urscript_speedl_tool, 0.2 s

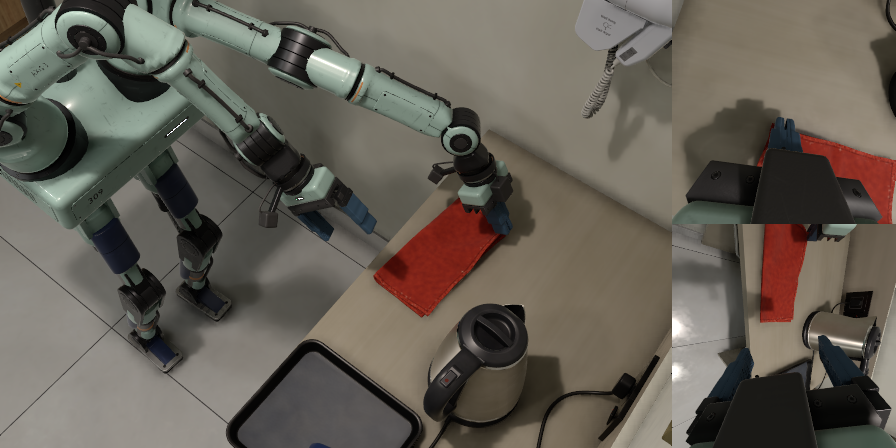R 21 1114 715, 62 74 -25, 69 -67 -28, 94. L 313 1218 786, 44 85 -31, -58 0 -81, 2. Camera 2010, 0 84 54, 100 0 0

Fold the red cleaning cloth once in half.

speedl(in_tool([0.000, 0.000, 0.000, 0.00, 0.00, 0.00]), a=5) # right
rq_move(0) # right
speedl(in_tool([-0.027, -0.006, 0.053, -0.02, 0.01, -0.01]), a=5) # left
rq_move(253) # left
